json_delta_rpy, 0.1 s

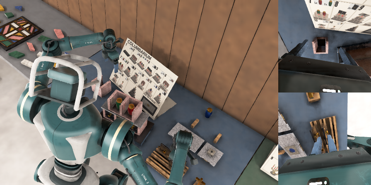R 171 -455 101, 0 0 -100, -96 27 0, 21. L 531 95 191, 1 0 -100, -51 -86 0, 104. Base. Camera -486 -507 1308, 61 25 -75, 42 -91 4

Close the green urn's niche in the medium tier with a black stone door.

{"right": {"position": {"x": -0.1, "y": -0.1, "z": -7.5}}}
